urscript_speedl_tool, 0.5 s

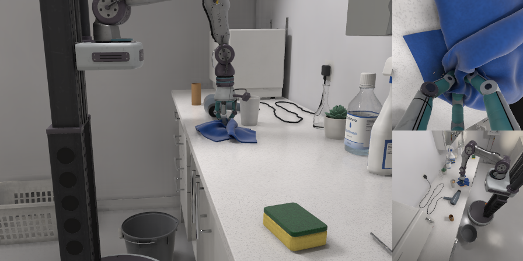R 98 290 1247, 3 100 0, -96 3 -27, 3, tips 0 -6 126, 8 5 125, -8 5 117. Camera 1178, 0 24 97, 100 1 0

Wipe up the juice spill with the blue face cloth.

speedl(in_tool([-0.115, -0.006, 0.013, -0.01, -0.01, -0.32]), a=5)
rq_move(176)
set_thumb([0.000, 0.000, 0.000])
set_index([0.000, 0.000, 0.000])
set_middle([0.000, 0.000, 0.000])
